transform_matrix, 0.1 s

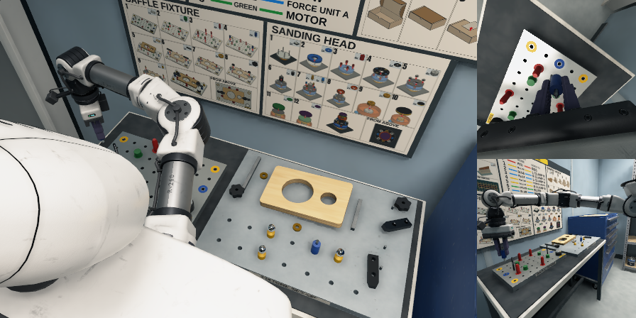R 669 465 134, -1 0 -100, 70 71 -1, 19. Base. Camera 98 -208 887, 62 27 -74, 39 -92 0
matrix: -0.711 0.703 -0.006 0.669 0.703 0.711 -0.002 0.465 0.003 -0.005 -1.000 0.134; gripper: 0.019
base: 0.000 0.000 0.000

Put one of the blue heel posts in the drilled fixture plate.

matrix: -0.711 0.703 0.000 0.674 0.703 0.711 0.002 0.471 0.001 0.002 -1.000 0.098; gripper: 0.008
